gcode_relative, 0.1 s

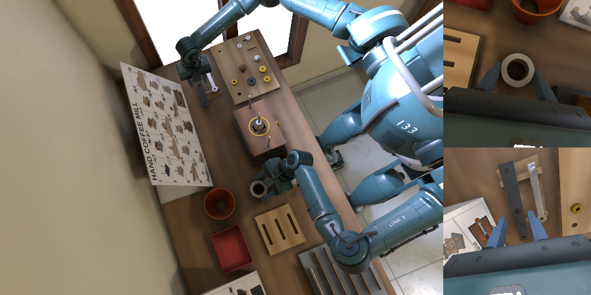R 521 -445 66, 0 0 -100, -100 9 0, 40. L 464 -2 28, 59 0 -81, 0 -100 0, 59. Base. Camera 576 215 1241, -3 -31 -95, -93 37 -9

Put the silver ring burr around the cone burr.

T2 G91 G1 X0.0 Y0.1 Z4.9 A0.0 B0.0 C0.0 S45.2
